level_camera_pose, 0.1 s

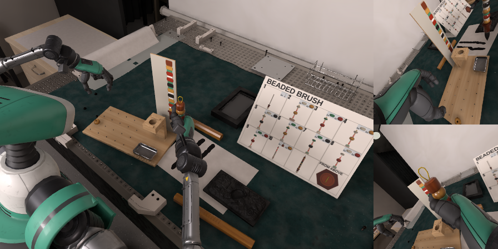R -73 621 629, -74 26 62, 63 -6 77, 0, tips 52 84 80, 21 46 75, 5 39 65, -10 36 61, -28 89 109. L -344 673 844, 0 100 0, -93 0 -36, 56, tips 15 -11 124, 24 -82 125, 6 -82 125, -10 -40 66, -21 -39 59. Base. Camera 1706, 0 72 70, 100 1 0
R482655407426526562563494577000t500500500i500500500m500500500r500500500l500500500 L414668461500600500407500464056t500500500i500500500m500500500r500500500l500500500 B500500500

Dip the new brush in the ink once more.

R483654408427526563564494577000t498502498i500500499m499501498r500503497 Lr499500499
